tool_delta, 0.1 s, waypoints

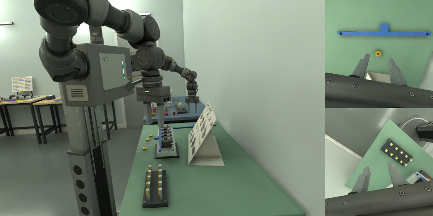R -36 189 602, 0 100 0, -76 0 65, 42. L 222 396 1497, -1 100 0, 98 1 -19, 44. Base. Camera 552, -1 23 97, 100 6 0

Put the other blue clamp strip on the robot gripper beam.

R500499500500500500500 L528501532499501490500 B500500500
